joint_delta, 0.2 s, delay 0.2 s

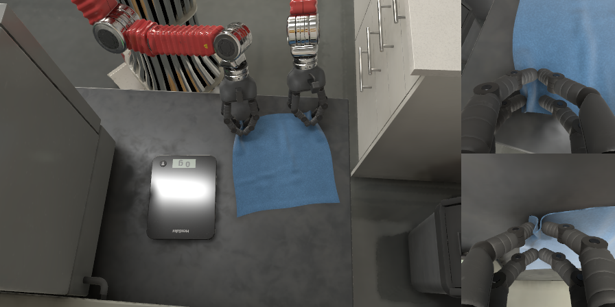R joints 37 0 -31 79 -13 -93 -30, 634 -134 25, 46 -31 -84, 56 83 0, 6, tips 18 -10 147, 18 12 147, -18 7 147, -18 -7 147. L joints 71 11 -86 53 -118 42 -72, 731 12 26, 51 -30 -81, -51 -86 0, 0, tips 18 6 147, 18 -8 147, -18 -23 147, -18 9 147. Torso joints 459. Camera 990 -412 1040, -29 19 -94, 65 76 -5

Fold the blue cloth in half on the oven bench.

R503496499486499507504494t500508500i500492500m500493499r500507499 L496495500494504498498500t500494500i500508500m500508500r500492500
